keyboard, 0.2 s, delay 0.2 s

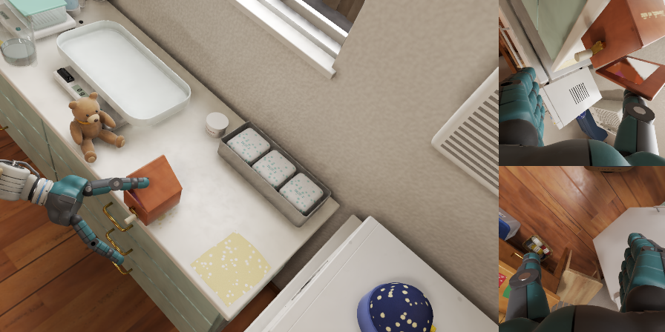R 296 852 -327, 0 100 0, -3 0 100, 156, tips 0 -96 181, 43 93 184, 14 93 184, -14 93 184, -43 93 184. L -93 893 468, 95 29 -7, 19 -42 89, 156, tips 0 96 180, 43 -93 183, 14 -93 183, -14 -93 183, -43 -93 183. Camera 1820, 19 78 59, 97 -24 0

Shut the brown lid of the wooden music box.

L> a7 f16 w6
